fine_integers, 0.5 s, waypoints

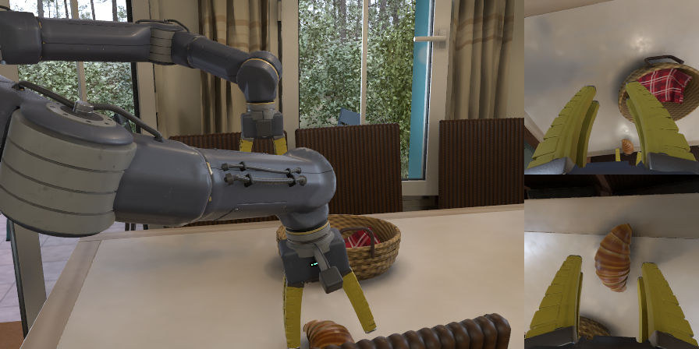R 682 -250 816, 20 1 -98, -98 7 -20, 90. L 643 207 945, 2 0 -100, 100 -1 2, 47. Camera 503 -939 1225, 11 97 -22, 99 -12 -2
68239,-24996,81629,-20262,21788,-1919,9014,64319,20703,94549,22228,21998,291,4730

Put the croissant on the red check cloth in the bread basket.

68748,-24942,79038,-20244,21781,-1947,7212,58611,26297,95719,22234,22198,129,5964
